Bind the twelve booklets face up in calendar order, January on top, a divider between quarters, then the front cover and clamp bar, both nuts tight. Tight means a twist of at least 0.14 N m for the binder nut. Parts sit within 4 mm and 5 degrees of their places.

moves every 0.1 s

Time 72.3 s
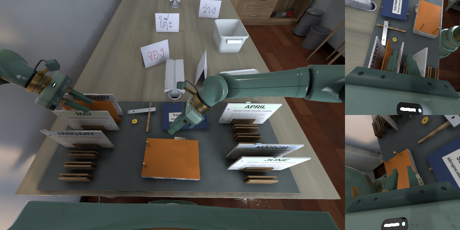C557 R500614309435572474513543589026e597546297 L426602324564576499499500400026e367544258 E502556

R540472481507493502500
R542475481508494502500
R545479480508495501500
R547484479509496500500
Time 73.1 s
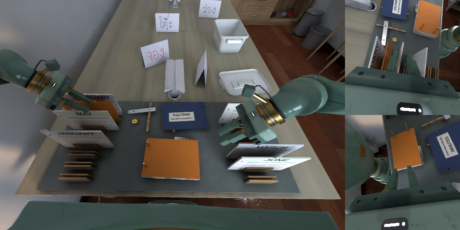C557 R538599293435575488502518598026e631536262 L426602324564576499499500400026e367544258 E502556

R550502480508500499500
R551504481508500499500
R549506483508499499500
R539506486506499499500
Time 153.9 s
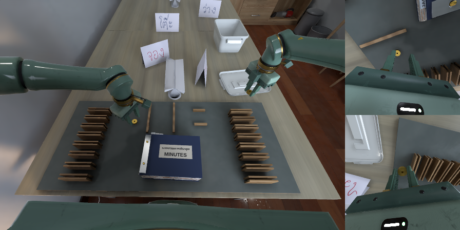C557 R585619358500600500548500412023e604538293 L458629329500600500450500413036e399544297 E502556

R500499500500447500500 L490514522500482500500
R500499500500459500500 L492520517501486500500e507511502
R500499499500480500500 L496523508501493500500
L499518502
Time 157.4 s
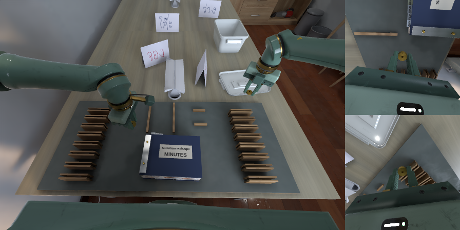C557 R585619359500600499583500445023e604538294 L463616312500600501480501402023e395539296 E502556

L518496449499494500500
L518496449500494500500
L518497450500494500500
L517497452499494500500
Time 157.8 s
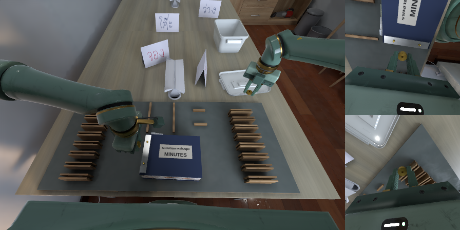C557 R585619359500600499583500445023e604538294 L470615291500600501489501401023e399542298 E502556

L514497461499494500500e519507510
L510497472499494499500
L506499484
hold
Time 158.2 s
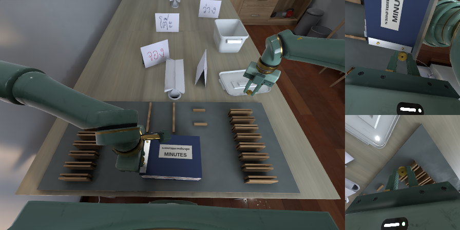C557 R585619359500600499583500445023e604538294 L474614281500600500495500400023e406545301 E502556

hold
hold
hold
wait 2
L500506500
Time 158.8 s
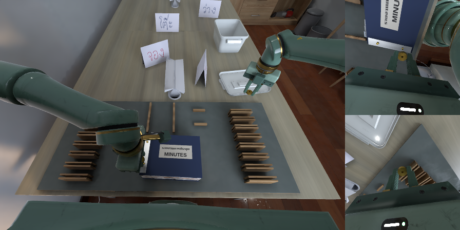C557 R585619359500600499583500445023e604538294 L474614281501600500495500400023e406545301 E502556

L501514500
L501517500
L501516500
L501512500
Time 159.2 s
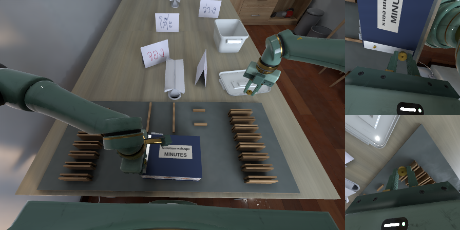C557 R585619359500600499583500445023e604538294 L475621281500600500495500400023e406550301 E502556

L500507499
L500505500
L500504500
hold
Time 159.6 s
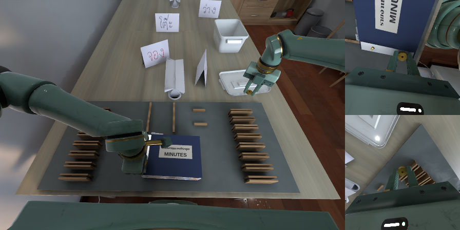C557 R585619359500600499583500445023e604538294 L475623281500600500495500400023e407551300 E502556

L500501500
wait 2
L501501500501522500504e506490505
L501501500501543501500
L500501500501552501500
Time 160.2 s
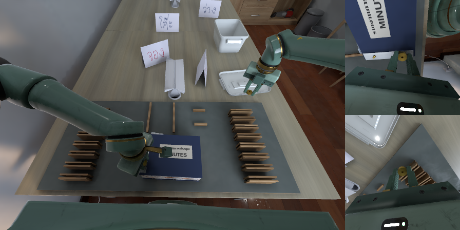C557 R585619359500600499583500445023e604538294 L475623281500600500456500410023e409547302 E502556

L500500500501553500500e511478506
L500500501501553500500
L501500501501553501500e515476507
L501500501501553501500
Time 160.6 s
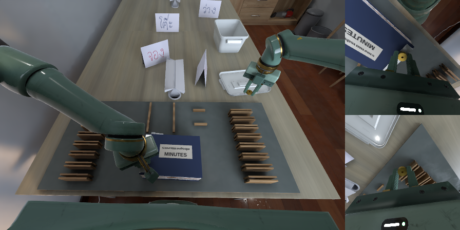C557 R585619359500600499583500445023e604538294 L475623281500600500406500467023e413538305 E502556

L501500501501554500500e516476505
L502500501501554500500
L502500501501553500500e519477503
L502500501501553500500
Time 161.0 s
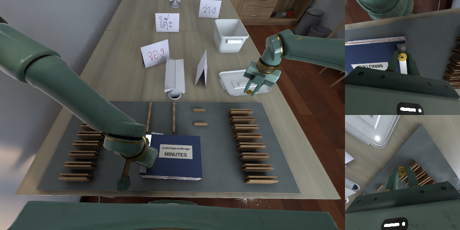C557 R585619359500600499583500445023e604538294 L474624281499600499410500544023e420528307 E502556

L503500500501553499500e521477501
L503500500500554499500
L503500500500554500500e514487500
L503500500501554500500e507497500
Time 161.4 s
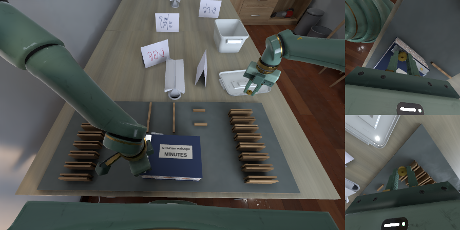C557 R585619359500600499583500445023e604538294 L474624281499600500468500595023e428519307 E502556

L503500500500553499500e501500500
L503500499500553499500e501500500
L503500499500553499500e500502500
L503500499500554499500e501499500
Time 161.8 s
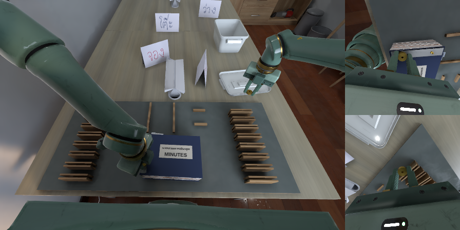C557 R585619359500600499583500445023e604538294 L474623281499600500544501590023e428519307 E502556

L503500499500554500500e500501501
L503500498500553500500e503502500
L503500498500553499500e502499500
L502500498500553499500e499501500
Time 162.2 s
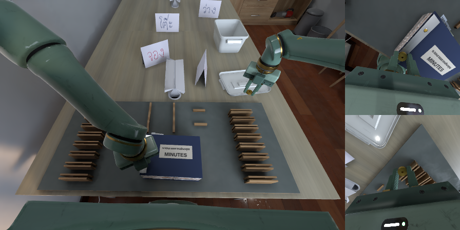C557 R585619359500600499583500445023e604538294 L474624282499600500595500532023e429518307 E502556

L502500498500553500500e501502500
L502500498500553500500e502501500
L502500498500554500500e503500500
L501500498500554500500e501501500
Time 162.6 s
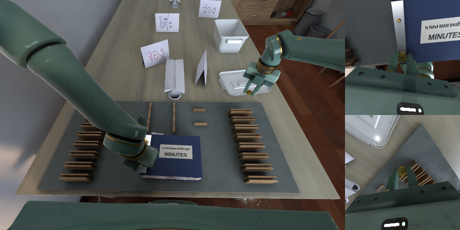C557 R585619359500600499583500445023e604538294 L475624282500600500590500456023e430518307 E502556

L501500498500553500500e502499500
L501500498500553501500e502498501
L501500498501553501500
L501500498501554500500
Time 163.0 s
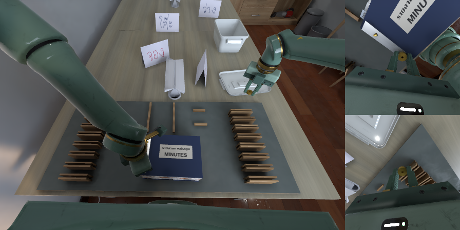C557 R585619359500600499583500445023e604538294 L475623281500600500533500405023e432516306 E502556

L501500499500550500500
L500500499500531501500
hold
L500500499500502500500
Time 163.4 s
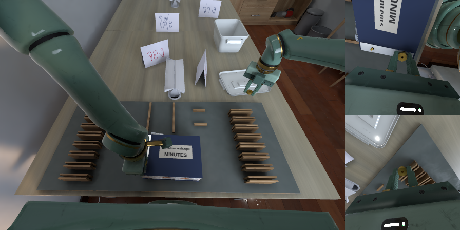C557 R585619359500600499583500445023e604538294 L475623281500600500495500400023e439510305 E502556

hold
hold
L500500499500497500514
L500500499500491500507
L500499500500473500500
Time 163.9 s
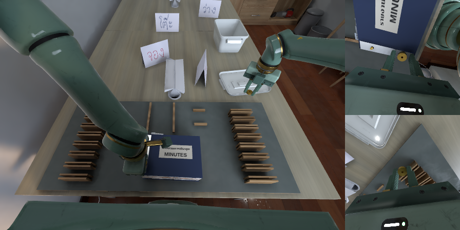C557 R585619359500600499583500445023e604538294 L475624281500600500501500400029e438511305 E502556

L500499500500454499500
L500500500500446499500
L500500500500444500500
L500500500500444500500
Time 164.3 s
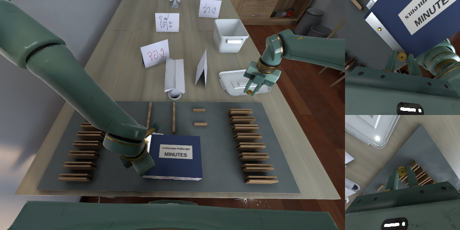C557 R585619359500600499583500445023e604538294 L475623281500600500568500427030e428520307 E502556

L500500500500444499500
L499500500500444499500
L499500500500444499500
L500500500500445499500
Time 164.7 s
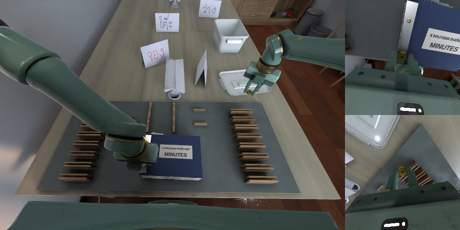C557 R585619359500600499583500445023e604538294 L475623281500600500600500501030e418531306 E502556

L500500499500445499500
L500500499500444499500
L500500499500444500500
L500500500499444500500
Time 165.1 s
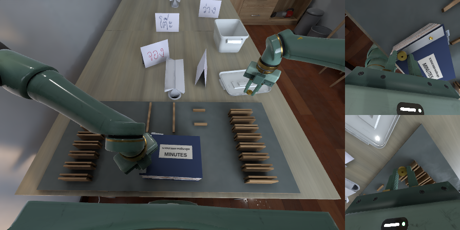C557 R585619359500600499583500445023e604538294 L475623281500600500567500574030e412541304 E502556

L500500500500444499500
L499500500500444499500
L500499499500444499500
L500500500500445500500
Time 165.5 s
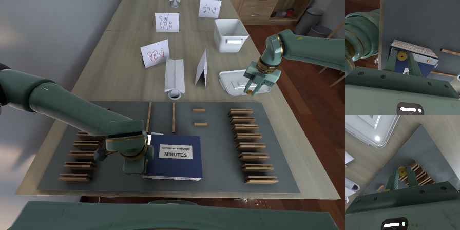C557 R585619359500600499583500445023e604538294 L475623281500600499489501599030e407551300 E502556

L500500500500445500500
L500500500500444500500
L500500499500444500500
L500500499500444500500
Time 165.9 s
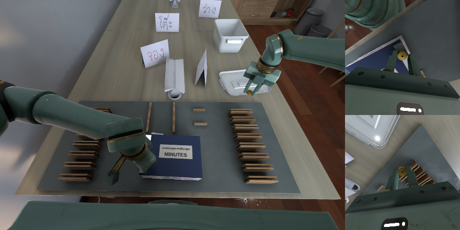C557 R585619359500600499583500445023e604538294 L475623281500600499420500559030e404561296 E502556

L499500499500445499500e497511493
L499500499501444499500e499503497
L500500500500444500500e501501499
L501500499499444500500e501500500
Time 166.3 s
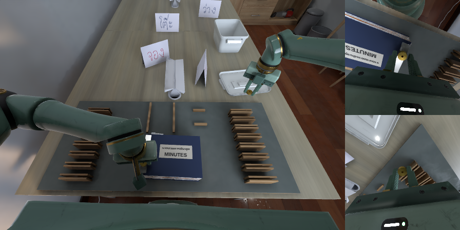C557 R585619359500600499583500445023e604538294 L475624281500600500402500481030e403564294 E502556

L500499500500444500500e501498501
L500499500500445500500e501498502
L500500499500445499500
L500500499500444499500e498515492
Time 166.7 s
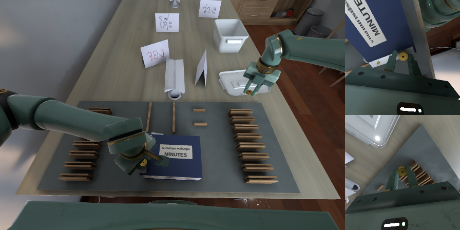C557 R585619359500600499583500445023e604538294 L475624281500600500447500415030e403565294 E502556

L499500500500447500500
L500500500500467500500
L500500500500488500500
hold
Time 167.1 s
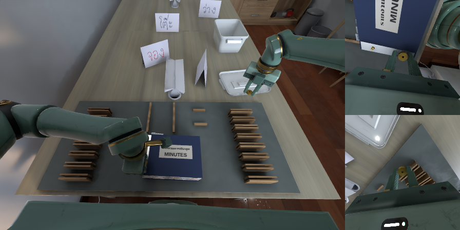C557 R585619359500600499583500445023e604538294 L475624281500600500496500400030e403570291 E502556

hold
L500499499500504500488
L500499499500510500500
L501500500501527500500
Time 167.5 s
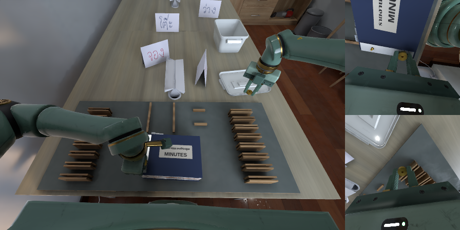C557 R585619359500600499583500445023e604538294 L475624281500600500492500400022e403569291 E502556

L501500500501545500500
L501499500500555500500
L501499499500557500500
L501499499501556500500
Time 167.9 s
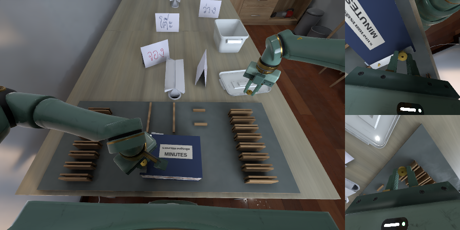C557 R585619359500600499583500445023e604538294 L475624281500600500425500434023e404562296 E502556

L501499499501556501500
L501499499501556501500e508475512
L501499499500556500500
L501499499500556500500
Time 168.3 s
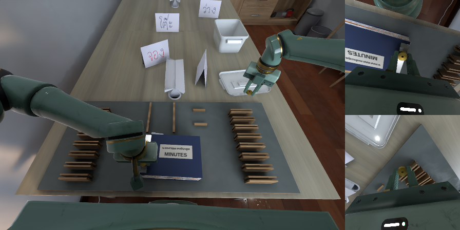C557 R585619359500600499583500445023e604538294 L475624281500600500401500510023e407552300 E502556

L501499499501556500500
L501499499501556500500
L501499499500556501500e514474509
L501499499500556501500
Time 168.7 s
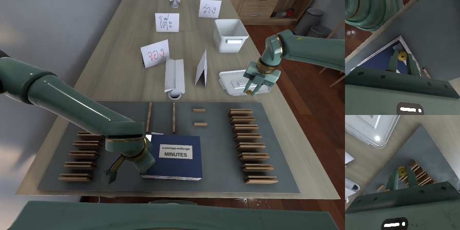C557 R585619359500600499583500445023e604538294 L475624281500600500441500581023e411542304 E502556

L501499499501556500500
L501499499501556500500
L501499499501556500500
L501499499500556501500e520474504
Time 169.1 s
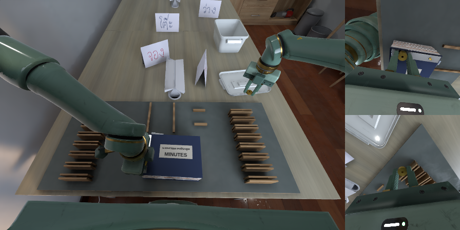C557 R585619359500600499583500445023e604538294 L475624281500600500520500598023e417532306 E502556

L501499499500556501500
L501499499501555500500
L501499499501556500500e525476500
L501499499500556500500e522479499
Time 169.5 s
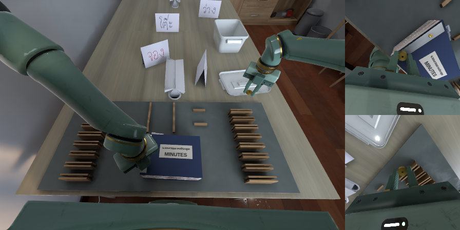C557 R585619359500600499583500445023e604538294 L475624281500600500586500552023e427521307 E502556

L501499499500556500500e512487499
L501499499501556500500e505494500
L502499499501555500500e503499500
L502499499501556501500e500500501
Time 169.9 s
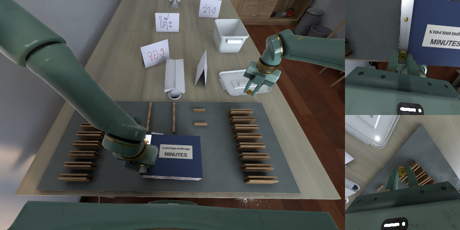C557 R585619358500600499583500445023e604538294 L474624281500600500596500472023e430517307 E502556

L502499499501556501500e500500501
L502499499500556500500e501498500
L502499499500556500500e501498500
L502499499501556500500
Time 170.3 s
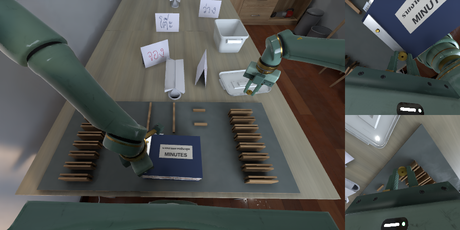C557 R585619359500600499583500445023e604538294 L474624281500600500544500410023e431517307 E502556

L502499499501552500500e520485497
L502499499500533500500
L502499499500512500500
hold
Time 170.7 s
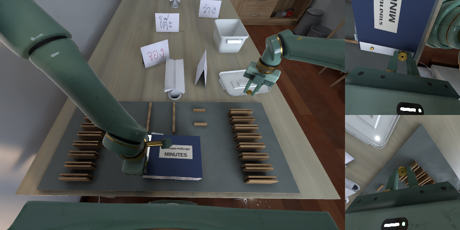C557 R585619359500600499583500445023e604538294 L474624281500600500495500400023e436513306 E502556

hold
L502499499500497500514
L502499499500490499507
L501499500500472499500
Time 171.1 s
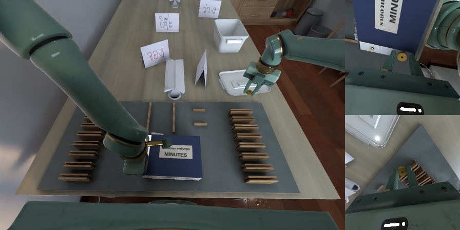C557 R585619359500600499583500445023e604538294 L475624281500600500501500400032e435513306 E502556

L500499500500454500500
L499500500500445500500
L499500500500444500500
L500500500500444499500
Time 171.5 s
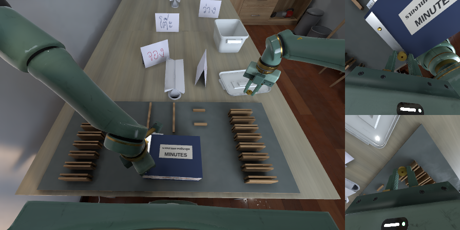C557 R585619359500600499583500445023e604538294 L475624281500600500568500427030e426522307 E502556

L500500499500444499500
L499500499500444499500
L499500500500445500500
L500500500500444500500
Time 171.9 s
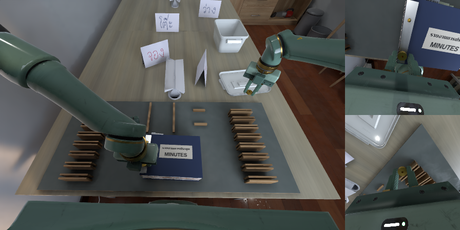C557 R585619359500600499583500445023e604538294 L475624281499600500600501501030e417533306 E502556

L500500500500444499500
L500499499500445499500
L500499499500445499500
L500500500500444499500
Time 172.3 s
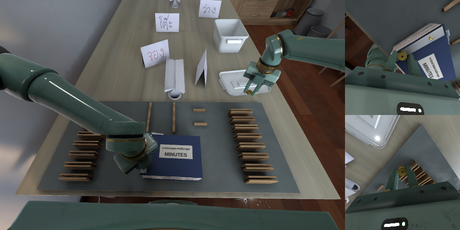C557 R585619359500600499583500445023e604538294 L475624281500600500567500574030e411543304 E502556

L500500500500444499500
L499500500500444500500
L500500499500445500500
L500500499500444500500
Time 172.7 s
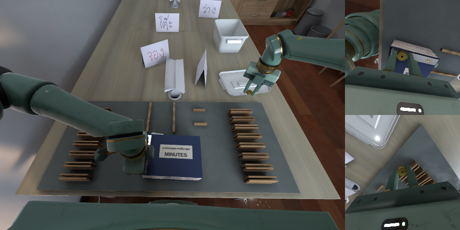C557 R585619359500600499583500445023e604538294 L475624281500600499490501599030e407553300 E502556

L500500499500444499500
L499500500500445499500
L500500500500445500500
L500500500500444500500e498514493
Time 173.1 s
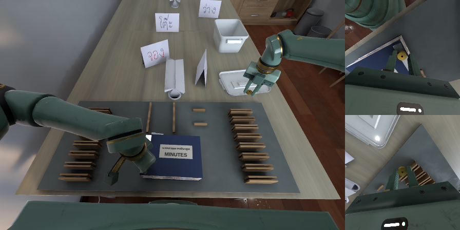C557 R585619359500600499583500445023e604538294 L475624281500600499420501560030e404563295 E502556

L500500499500444500500e500505497
L500500499500445500500e500500500
L500500499500444499500e501499501
L500500500500444499500e500500501
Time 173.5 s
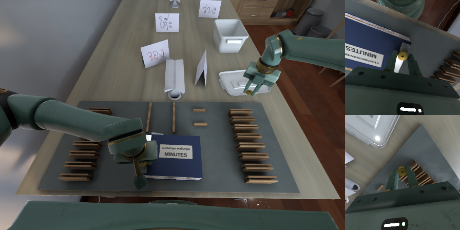C557 R585619359500600499583500445023e604538294 L475624281500600500402500481030e404564295 E502556

L500499500500444500500e501500501
L500499499500444500500e501499501
L500500499500444499500e500504497
L500500500500444499500
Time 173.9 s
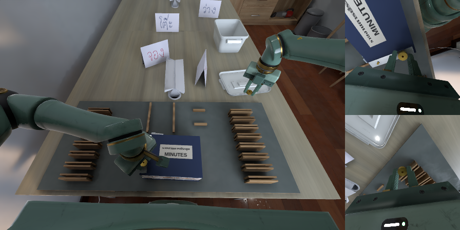C557 R585619359500600499583500445023e604538294 L475624281500600500448501415030e404565294 E502556

L499500500499448500500
L499500499499467500500
hold
hold
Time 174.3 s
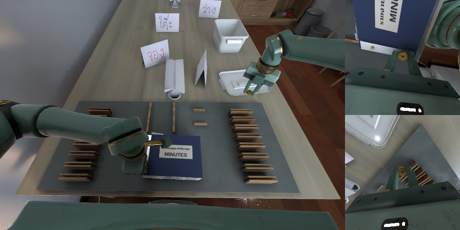C557 R585619359500600499583500445023e604538294 L475624281500600500496500400030e403570291 E502556

hold
L501500500501503500488
L501500499501509500500
L501500500500527500500
